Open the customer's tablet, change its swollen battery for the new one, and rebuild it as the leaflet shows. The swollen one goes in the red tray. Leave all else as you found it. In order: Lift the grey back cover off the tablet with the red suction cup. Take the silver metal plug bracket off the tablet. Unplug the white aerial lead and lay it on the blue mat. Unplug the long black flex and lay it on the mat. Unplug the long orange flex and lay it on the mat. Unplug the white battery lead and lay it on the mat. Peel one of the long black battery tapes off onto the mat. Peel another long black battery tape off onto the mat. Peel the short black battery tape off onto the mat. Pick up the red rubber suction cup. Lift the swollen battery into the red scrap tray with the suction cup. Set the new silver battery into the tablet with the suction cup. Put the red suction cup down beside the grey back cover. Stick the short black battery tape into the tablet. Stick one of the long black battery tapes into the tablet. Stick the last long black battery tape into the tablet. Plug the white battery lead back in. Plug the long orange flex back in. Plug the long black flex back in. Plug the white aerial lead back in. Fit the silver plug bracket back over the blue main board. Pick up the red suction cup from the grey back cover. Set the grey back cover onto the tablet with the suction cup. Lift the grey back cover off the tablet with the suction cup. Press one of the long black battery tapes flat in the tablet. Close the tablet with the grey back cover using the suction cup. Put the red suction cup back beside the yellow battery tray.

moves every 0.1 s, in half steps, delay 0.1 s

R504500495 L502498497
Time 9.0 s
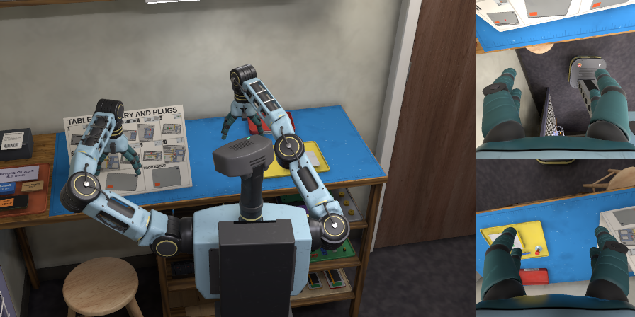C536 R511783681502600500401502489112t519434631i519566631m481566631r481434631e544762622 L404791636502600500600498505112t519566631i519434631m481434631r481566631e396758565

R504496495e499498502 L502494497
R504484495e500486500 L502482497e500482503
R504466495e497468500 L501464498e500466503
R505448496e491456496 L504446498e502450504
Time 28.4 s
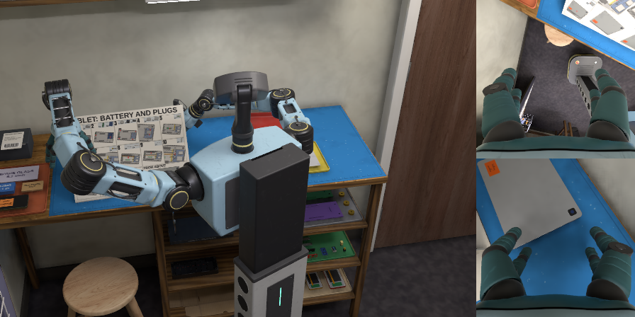C536 R442828750439577515523499597100t519442631i519558631m481558631r481449632e549774717 L375766619502600501582498557112t519566631i519434631m481434631r481566631e405732554

R587464491482524487500
R593470490480526484500r500497499
R595472488480526484500
R598472487480526484500
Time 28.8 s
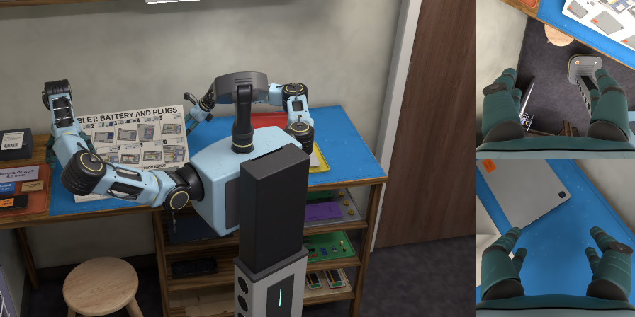C536 R455822749446583516536506593100t519442631i519558631m481558631r481443631e560769717 L375766619502600501582498557112t519566631i519434631m481434631r481566631e405732555

R596472486480526484500
R596472486481526482500
R593472488481526482500
R593472488481526482500
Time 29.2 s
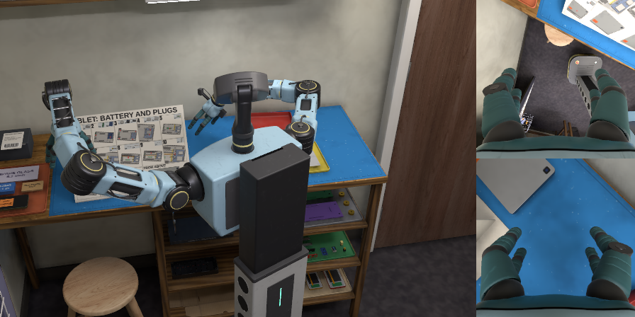C536 R470817747455588514550511586100t519442631i519558631m481558631r481442631e570766716 L375766619502600501582498557112t519566631i519434631m481434631r481566631e405732555

R593474488480526484500
R594478484480526484500
R591484479483530483500
R590492473483532481500
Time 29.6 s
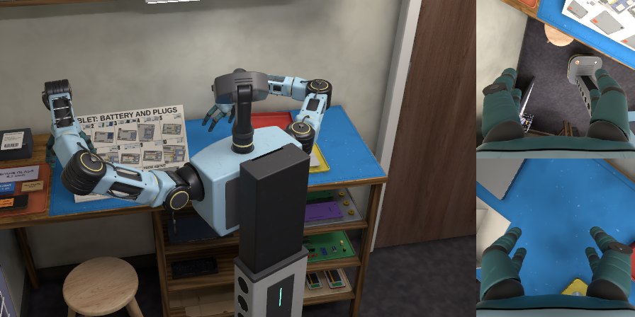C536 R485813745465593511563515576100t519442631i519558631m481558631r481442631e579765713 L375766619502600501582498557112t519566631i519434631m481434631r481566631e405732555

R587498469483534479500e538490482
R585504466485534479500
R584506464485534479500
R584508460485536479500
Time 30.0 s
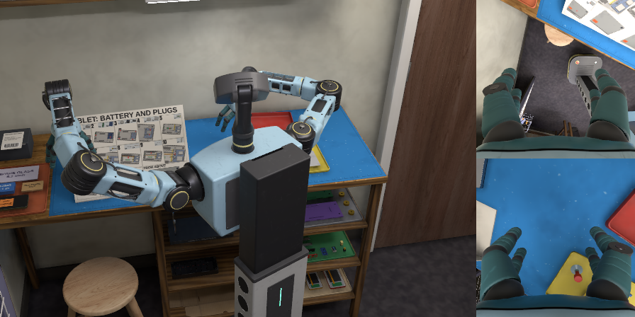C536 R500813740478597508579513560100t519442631i519558631m481558631r481442631e586764709 L375766619502600501582498557112t519566631i519434631m481434631r481566631e405732555

R582508460486536477500
R582508460486536477500
R578506463486534477500
R571506466487532479500
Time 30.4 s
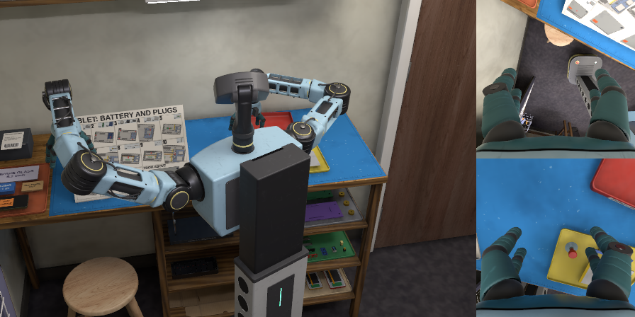C536 R513815734491599504591507542100t519442631i519558631m481558631r481442631e592765705 L375766619502600501582498557112t519566631i519434631m481434631r481566631e405732555

R562504472489526484500
R553504477490520486500
R536502482494514491500
R520502489
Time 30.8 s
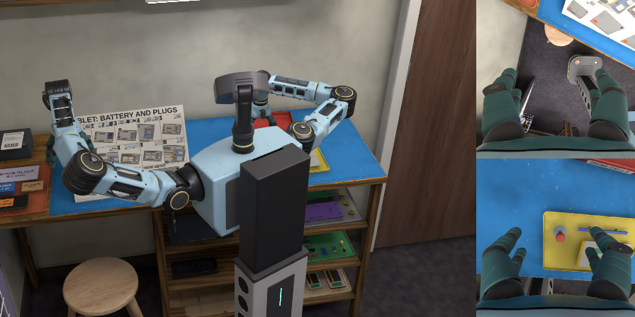C536 R522816731498600500595502530100t519442631i519558631m481558631r481442631e596766702 L375766619502600501582498557112t519566631i519434631m481434631r481566631e405732555

hold
hold
hold
hold
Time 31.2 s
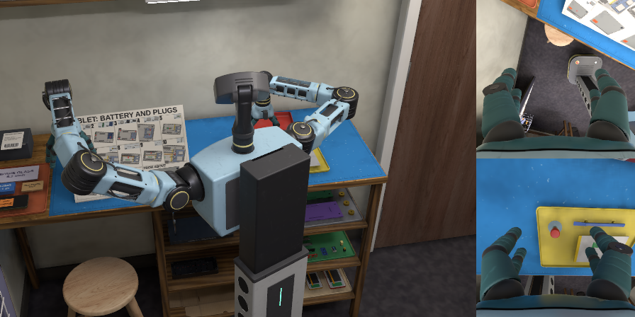C536 R523816731500600499596500528100t519442631i519558631m481558631r481442631e597766702 L375766619502600501582498557112t519566631i519434631m481434631r481566631e405732555

Rt500499500i500501500m500501500r500499500
Rt500496500i500503500m500504500r500496500
Rt500494500i500506500m500506500r500494500
Rt500494500i500506500m500507500r500493500
Ri500505500
hold
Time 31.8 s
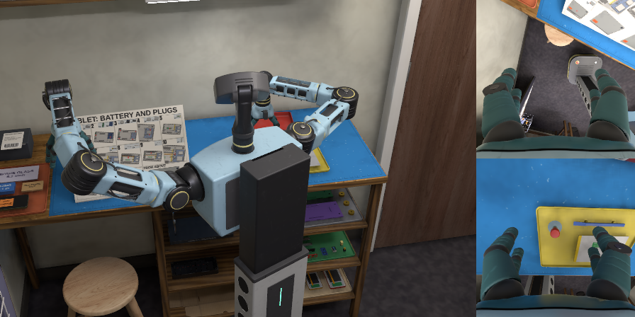C536 R523816731500600499596500528112t519434631i519566631m481566631r481434631e597766702 L375766619502600501582498557112t519566631i519434631m481434631r481566631e405732555

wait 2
R503504496t500504500i500494500m500495500r500505500
R503512494t500512500i500487500m500488500r500513500
R506522491i500488500m500488500
R506528489500502502500t500510500i500488500m500489500r500512500
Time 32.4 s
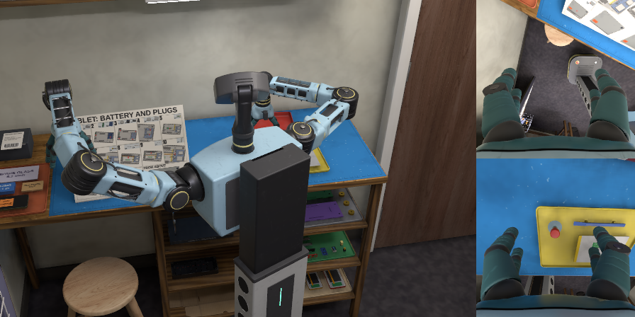C536 R523817730500600499596500528100t519442632i519558631m481559632r481442631e597766702 L375766619502600501582498557112t519566631i519434631m481434631r481566631e405732555

R504530487t500510500i500488500m500489500r500511500
R504532487t500511500i500488500m500489500r500512500
R504532487500502502500t500510500i500488500m500489500r500512500
R504530487t500510500i500488500m500489500r500512500
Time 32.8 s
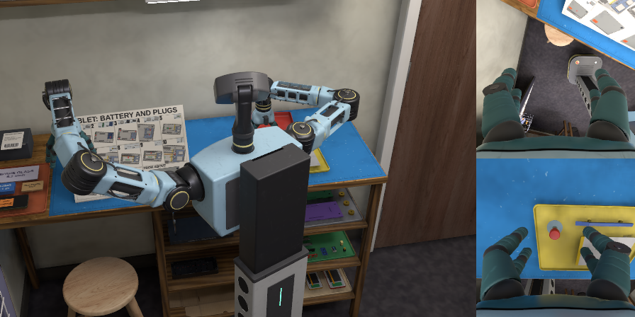C536 R524822728499600499596501527073t519455632i519545631m481546632r481455631e598768701 L375766619502600501582498557112t519566631i519434631m481434631r481566631e405732555

R504524489t500510500i500490500m500489500r500510500
R503518492t500504500i500495500m500496500r500505500
R501510494t500504500i500497500m500496500r500504500
Rt500503499i500495499m500496499r500505499
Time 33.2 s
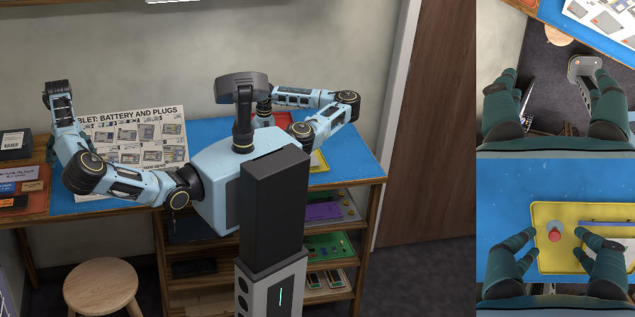C536 R524827727499600499596502527054t519464632i519535631m481537632r481465631e599768700 L375766619502600501582498557112t519566631i519434631m481434631r481566631e405732555

R500502498t500510498i500485497m500485497r500515497
Rt500504499i500494499m500494499r500506499
Rt500498500i500503500m500501500r500497500
Ri500508501r500492501
